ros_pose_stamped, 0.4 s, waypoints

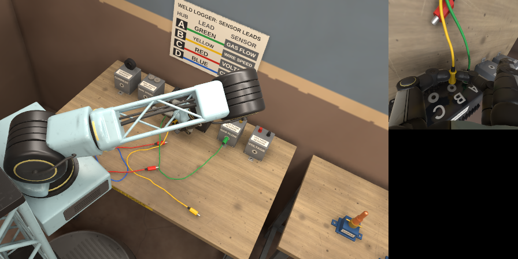R 674 93 44, 2 56 -83, -20 81 55, 9, tips 0 -18 156, 30 109 169, 0 14 159, -30 125 157. Base. Camera -102 -538 1227, 53 35 -77, 67 -73 13
pose: {position: {x: 0.6741, y: 0.0927, z: 0.0438}, orientation: {x: -0.094, y: 0.951, z: 0.293, w: 0.042}}
gripper: {position: 0.0090}
thumb: {thumb_x: 0.0000, thumb_y: -0.0180, thumb_z: 0.1565}
index: {index_x: 0.0303, index_y: 0.1093, index_z: 0.1694}
middle: {middle_x: 0.0000, middle_y: 0.0142, middle_z: 0.1591}
ring: {ring_x: -0.0303, ring_y: 0.1248, ring_z: 0.1569}
base: {forward: 0.0000, left: 0.0000, turn_left: 0.000}

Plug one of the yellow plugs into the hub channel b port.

pose: {position: {x: 0.6837, y: 0.0961, z: 0.0431}, orientation: {x: -0.095, y: 0.950, z: 0.294, w: 0.044}}
gripper: {position: 0.0000}
thumb: {thumb_x: 0.0000, thumb_y: -0.0021, thumb_z: 0.1483}
index: {index_x: 0.0303, index_y: 0.1134, index_z: 0.1662}
middle: {middle_x: 0.0000, middle_y: -0.0133, middle_z: 0.1404}
ring: {ring_x: -0.0303, ring_y: 0.1267, ring_z: 0.1554}
base: {forward: -0.0001, left: 0.0000, turn_left: 0.000}
